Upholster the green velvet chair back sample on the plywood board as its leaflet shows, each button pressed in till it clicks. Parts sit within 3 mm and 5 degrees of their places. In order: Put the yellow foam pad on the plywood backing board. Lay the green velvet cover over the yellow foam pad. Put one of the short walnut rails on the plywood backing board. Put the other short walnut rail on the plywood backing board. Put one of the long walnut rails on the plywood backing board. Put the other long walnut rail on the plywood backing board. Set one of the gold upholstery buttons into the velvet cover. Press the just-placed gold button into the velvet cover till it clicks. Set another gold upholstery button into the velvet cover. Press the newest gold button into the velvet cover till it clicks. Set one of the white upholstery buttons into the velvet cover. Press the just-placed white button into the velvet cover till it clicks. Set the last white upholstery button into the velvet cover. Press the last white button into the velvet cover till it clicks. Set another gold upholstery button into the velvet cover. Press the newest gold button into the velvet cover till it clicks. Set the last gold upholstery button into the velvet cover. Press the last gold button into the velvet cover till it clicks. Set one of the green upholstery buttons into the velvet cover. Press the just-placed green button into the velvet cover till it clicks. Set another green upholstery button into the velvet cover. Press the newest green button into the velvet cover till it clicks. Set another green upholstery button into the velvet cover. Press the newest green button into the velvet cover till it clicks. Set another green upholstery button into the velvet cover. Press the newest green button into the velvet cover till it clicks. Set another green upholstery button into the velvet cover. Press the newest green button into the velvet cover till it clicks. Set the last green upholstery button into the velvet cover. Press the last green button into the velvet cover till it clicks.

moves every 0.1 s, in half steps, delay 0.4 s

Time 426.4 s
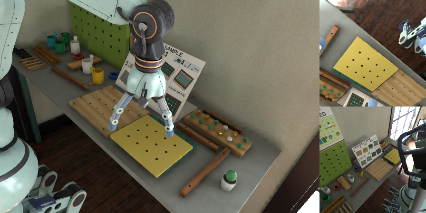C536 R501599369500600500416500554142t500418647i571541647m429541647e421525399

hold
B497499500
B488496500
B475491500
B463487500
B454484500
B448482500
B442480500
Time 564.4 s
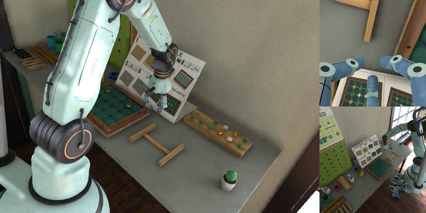C536 R520648448499600500449499586027t500478646i519511647m481511647e478528397

R604500488500504498500
R602502492
R602500498500502498500
R606500502
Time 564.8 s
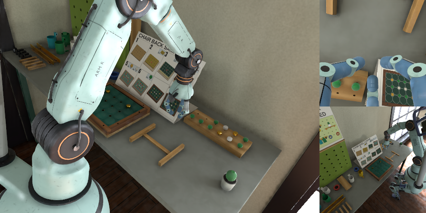C536 R542647442500600500451500587027t500478646i519511647m481511647e487532399

R606500504500502498500
R606502506500504500500
R604508504
R596518502500502498500
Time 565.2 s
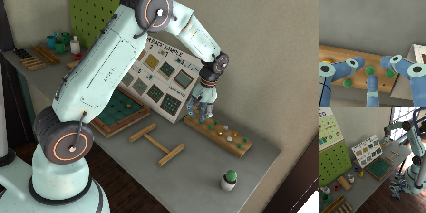C536 R564647441500600500452499588027t500478646i519511647m481511647e500541402

R566534501
R534548501
R512550500
R502542500
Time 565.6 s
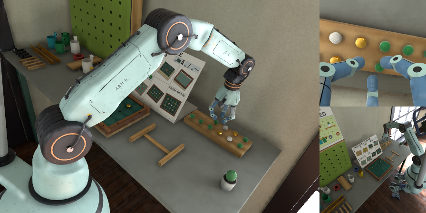C536 R587649442499600500454499589027t500478646i519511647m481511647e515556404

R500524500
hold
hold
hold
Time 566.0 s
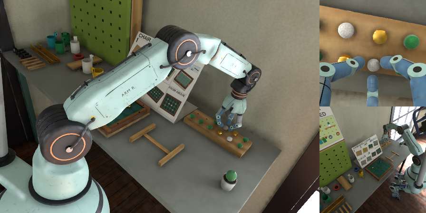C536 R592658442500600500454500589027t500478646i519511647m481511647e520563405

R498500502t500505500i495497500m504498500
hold
Ri495497500m504498500
Rt500505500i495497500m505497500
Ri495497500m505497500
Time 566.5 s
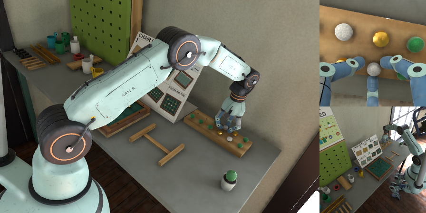C536 R592660442500600500454500589027t500478646i519511647m481511647e520563405

R498496500t500501500i498499499m502499499
R498474500t500504497i492495495m508496495
R496450500t500510495i486492491m514492492
R482432500t500513493i482490489m517490490
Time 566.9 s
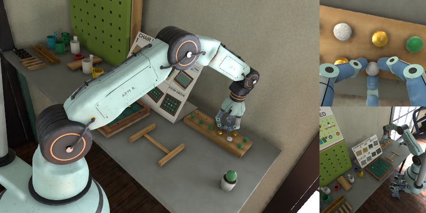C536 R591660442500600500454500589017t500483647i514508648m485509647e520563405

R460430499i483491490
R430454501
R404486502500498500500i483492490
R394500502
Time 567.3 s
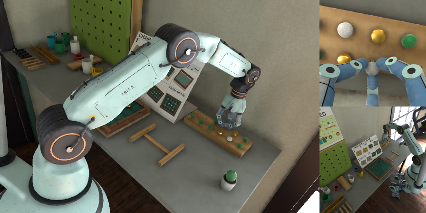C536 R590652442500600500454500589015t500484646i513507647m486508646e517558404

R392500502498498502500
R390498498498498502500
R390496498500498502500
R390498502500498502500
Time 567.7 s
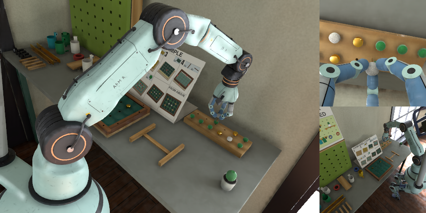C536 R577645442501600501454500589014t500485646i513507647m486508646e507547403

R390502506
R392502510500498502500
R394500514
R396500518500498502500
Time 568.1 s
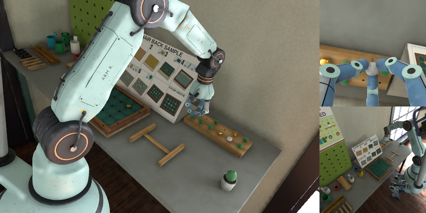C536 R550644442501600501452500588014t500485646i513507646m486508646e489533399

R396502522500496502500
R396502524
R396500528500498502500
R399500532
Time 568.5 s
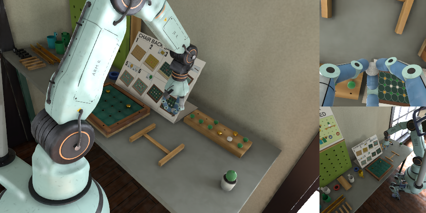C536 R526645445501600500451500587014t500485646i513507646m486508646e477527395

R399500536500498502500
R401500542
R399498546500498502500
R399500550
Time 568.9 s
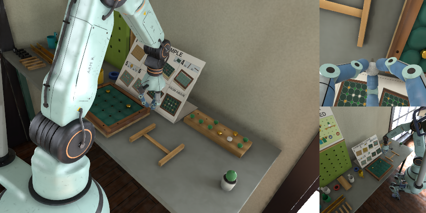C536 R503645450501600500449500586014t500485646i513507646m486508646e470524394

R401502550500498502500
R401500550
R405502544502498502500
R427518533502498502500
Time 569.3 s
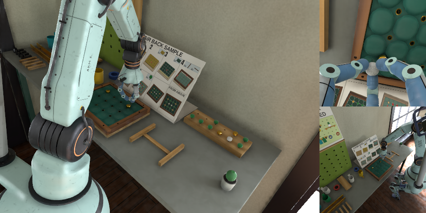C536 R481645460501600500448501586014t500485646i513507646m486508646e465525397

R458534521
R482528512
R494512504
hold
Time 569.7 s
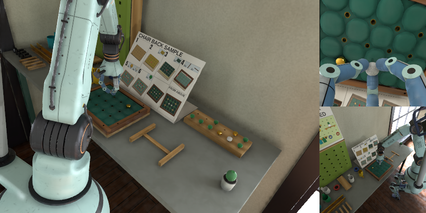C536 R460645469501600500447500585014t500485646i513507646m486508646e461527403

hold
R502508502
R502518500
R502526498
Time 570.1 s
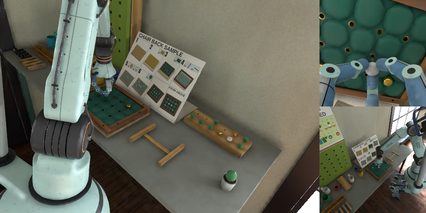C536 R456650471500600500447500585014t500485646i513507646m486508646e461529407

R502528498
R502528500
R500526500
R500516500
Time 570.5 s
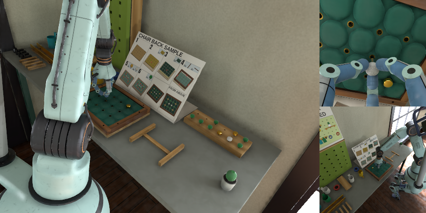C536 R457653471500600500447500585014t500485646i513507646m486508646e461530409

hold
hold
hold
Rt500506498i491496496m509495496
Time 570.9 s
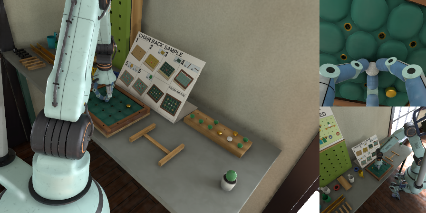C536 R457658471500600500447500585014t500485646i513507646m486508646e461532412

Rt500501500i499500500m501500500
Rt500498500i502501500m498501500
Rt500496500i504502500m497502500
Rt500495499m497502499
Rt500496500
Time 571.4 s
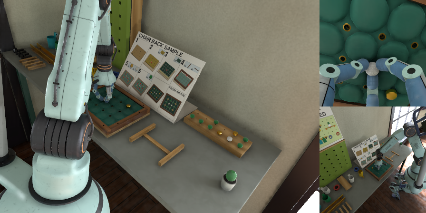C536 R457658471500600500447500585015t500485646i513507647m486508647e461532412

R500500500t500496500i504502500
Rt500497501
R498494502t500497501i504503500
R496482506t500497501i503502501
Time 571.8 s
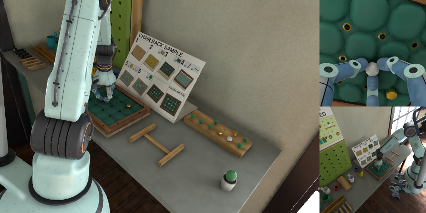C536 R457658471500600500447500585021t500481645i515508646m483510647e461532412

R492480512t500500501
R488490522
R488506524t500501500
R492516514
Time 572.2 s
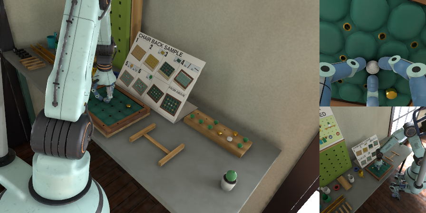C536 R457657472500600500447500585026t500478646i518510646m481511646e461532411

R498514504t500499500
R498512502
Rt500500501
hold
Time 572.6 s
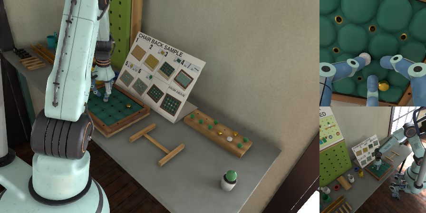C536 R454656475500600500447500585028t500478646i519511647m481511646e460533413

hold
R502480500
R510452498t500501501
R544452485
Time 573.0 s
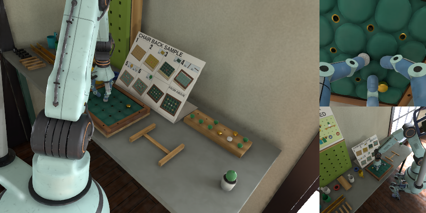C536 R454656476501600500447501585028t500478646i519511647m481511646e460533414

R580474471
R601492464500502500500
R605498462t500499500
R605498462500502500500
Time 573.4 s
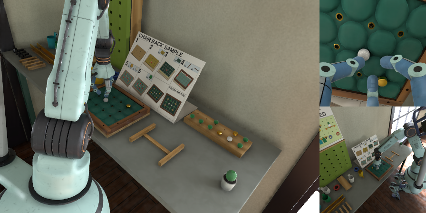C536 R455651476501600500447500585028t500478647i519511647m481511646e460531410

R601500462
R603500462498502498500
R603498464
R605498462500502498500
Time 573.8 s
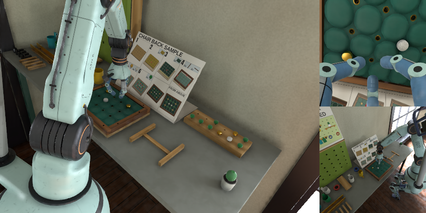C536 R478648467500600501448499585027t500478647i519511647m481511646e467528402

R605498462500502498500
R605498462
R609498462498502498500
R605498464498504498500
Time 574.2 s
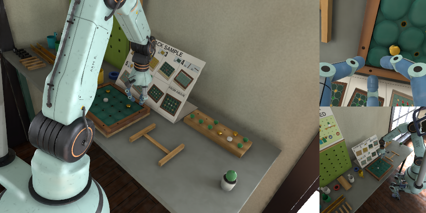C536 R498648460499600500449499586028t500478647i519511647m481511646e472528400

R601496466
R601498466500502498500
R601502466500502498500
R599502464
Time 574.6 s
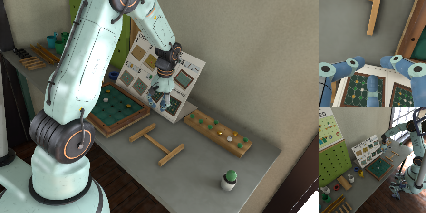C536 R524647450499600500450499587028t500478647i519511647m481511646e481530399

R603500462
R603500462500502498500
R605502462
R605502462500502498500
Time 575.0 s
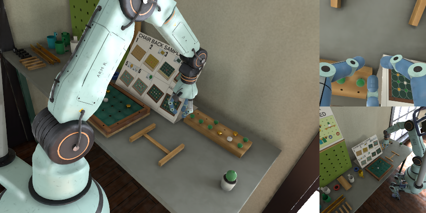C536 R546647442499600500452499587028t500478647i519511647m481511646e491534399

R603502460
R597506464498502498500
R591512468498504498500
R566534477
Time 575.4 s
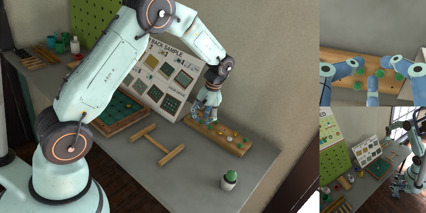C536 R568647434500600501452499588028t500478647i519511647m481511646e504542399

R538552485
R516554494
R504546498
R500528500
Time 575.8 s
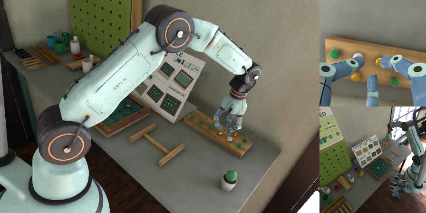C536 R589649426500600500454500589028t500478647i519511647m481511646e516552397

hold
hold
R496498500t500506500i495498500m504498500
hold
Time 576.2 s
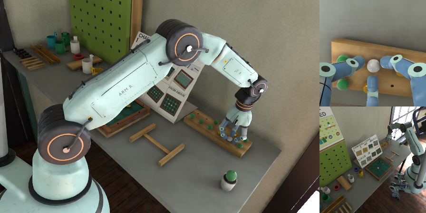C536 R592660425500600500454500589028t500478647i519511647m481511646e520557398

R496500500t500506500i495498500m504498500
Rt500506500i495497500m504497500
Rt500504500i495497500m500499500
R500496500t500502499i498499499m502499499
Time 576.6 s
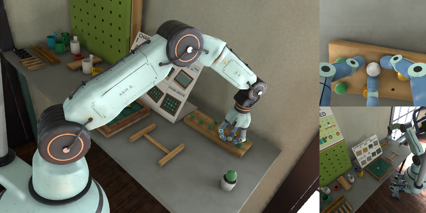C536 R592660425500600500454500589024t500480647i518510647m483510646e519557398

R500476502t500506496i492496495m508495495
R498452502t500511494i487492492m514492492
R488434504t500510495i489493493m513493493
R472432508m512493494
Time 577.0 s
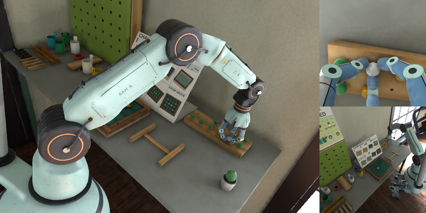C536 R591660425500600500454500589017t500484648i514508648m484509647e519556398

R440454519500498502500i489493494
R414482527
R402496528500498500500i488493494m512493494
R400500528t500511495i487493493m514492493
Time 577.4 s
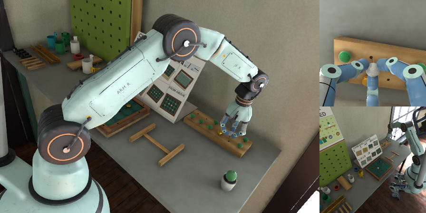C536 R590649425501600500454500589015t500485646i513508646m486509646e514550397

R398498528500498502500t500513494i485492492m515491492
R402496528500498502500i484491491m516491491
R402498528500498502500
R404502528500498502500
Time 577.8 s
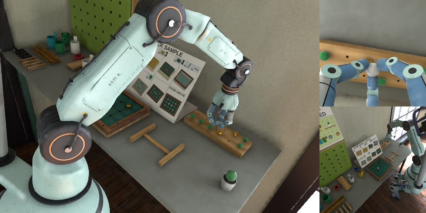C536 R571645431501600500453500588015t500485646i513508646m486508646e500539398

R406502526500498502500
R404500526500498502500
R400498528
R397498530500498502500
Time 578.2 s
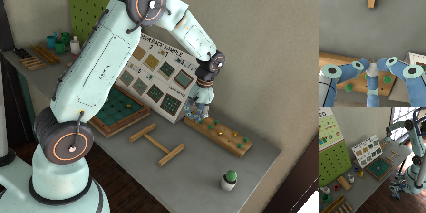C536 R549645437501600500452500588015t500486646i513508646m486509646e488532397

R399500530
R401500530500498502500
R403500530500496502500
R401502530
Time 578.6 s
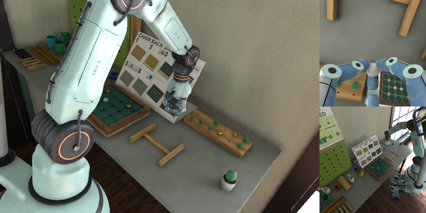C536 R527645443501600500451500587015t500486646i513508646m486509646e478527395

R401502530
R405500530502498502500
R403498530
R403498530500498502500
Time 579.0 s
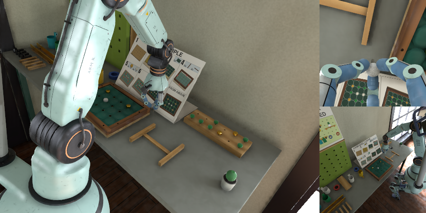C536 R506645450501600500449501586015t500486646i513508646m486509646e471525394

R401500530500498502500
R408506528
R432522521500498502500i484492491m516490491
R460536513
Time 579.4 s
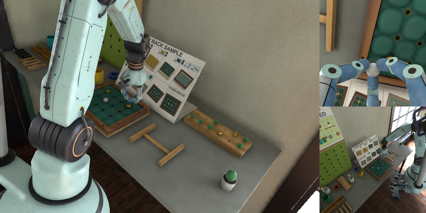C536 R484645457501600500448500585015t500486646i513507646m486509646e466524394

R484528508
hold
hold
R500500500
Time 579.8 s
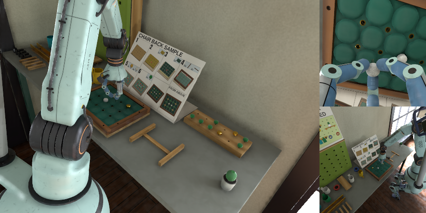C536 R467648462501600500447501585015t500486646i513508646m486509646e463526400

R500502500
R498508500
R498516500
R498524500
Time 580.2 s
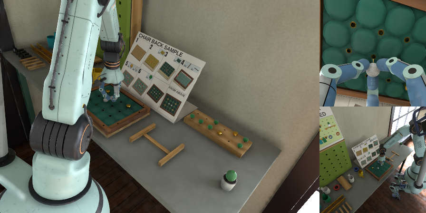C536 R466650462500600500447500585015t500486646i513508646m486508646e463526401

R500526502
R500526502
R500524502
R500516500
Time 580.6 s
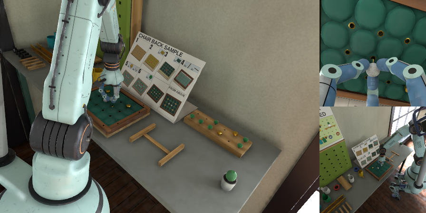C536 R466653462500600500447500585015t500486646i513508646m486508646e464528403

hold
R500500500
Ri484493491
Rt500509495i487495493m513492493
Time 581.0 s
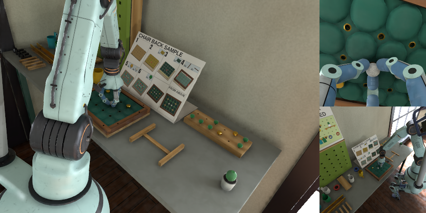C536 R466658463500600500447500585015t500486646i513508646m486508646e464529407

Rt500503499i496498498m504497498
Rt500499500i501500500m499501500
Rt500497500i503501500m498502500
Rt500495500i505502500m496503500
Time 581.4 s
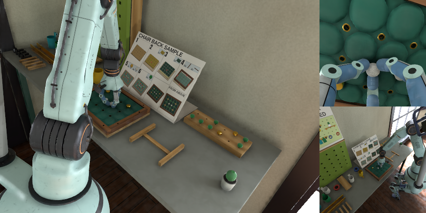C536 R466658463500600500447500585015t500486646i513508646m485508646e464529407

Rt500493500i506503500m496503500
Rt500493500i506504501
Rt500493500i506504501m499501500
R500500500t500494501
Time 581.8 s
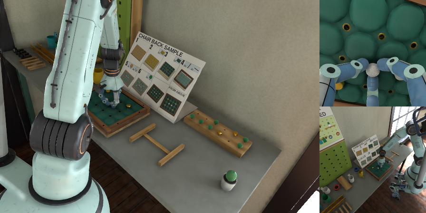C536 R466658463500600500447500585020t500483646i514508646m483510646e464529406

R496488504t500495501i505503501
R494478508t500499500i499500500m502498499
R490484518t500508497i490494496m509494496
R486498526t500515494i481489491m517490491
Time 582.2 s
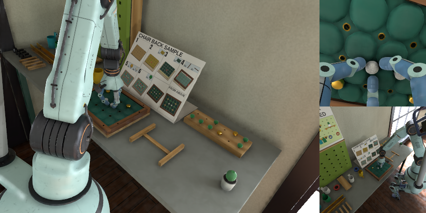C536 R466658463500600500447500585028t500478645i518510645m481512646e464529406

R490512520t500501500i499499500m501499500
R496518508t500503499i495497498m505497498
Rt500492505i511506506m489506506
Rt500493504
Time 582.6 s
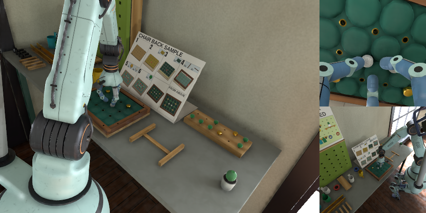C536 R464655466500600500447500585014t500482644i512507643m488507643e463529407

R500504500t500490505
Rt500489505
R502500498t500488505
R502476498t500487505m499501500
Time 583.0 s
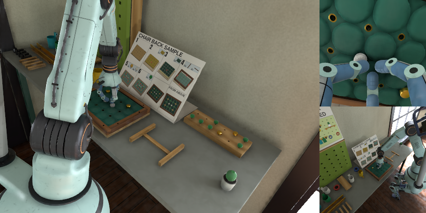C536 R463657468500600500447500585017t500485644i515509645m485508645e463531409

R510452494t500487505
R538450483t500498501
R573466469500502500500t500504499
R591486462t500506498
